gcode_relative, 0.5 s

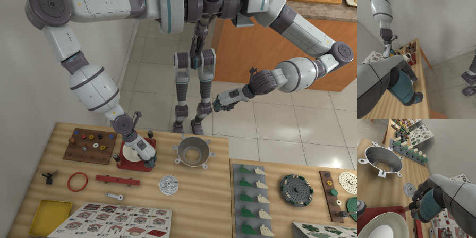R 586 -390 131, 11 -12 -99, 75 67 0, 22, tips 21 34 153, 34 78 155, 9 76 155. L 415 24 225, -3 -2 -100, 2 100 -2, 23, tips 21 -28 153, 22 -88 154, 9 -54 93. Base. Camera 936 -322 1113, -49 11 -87, 17 98 3

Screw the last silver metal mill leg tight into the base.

T1 G91 G1 X0.4 Y3.0 Z-0.9 A-1.1 B0.6 C-56.3 S1.8
T1 M100 (thumb) 0.6 15.4 -3.9
T1 M100 (index) -0.7 -9.5 -2.0
T1 M100 (middle) -0.7 -8.6 -2.9
T2 G91 G1 X0.0 Y0.0 Z0.0 A0.0 B0.0 C0.0 S23.3
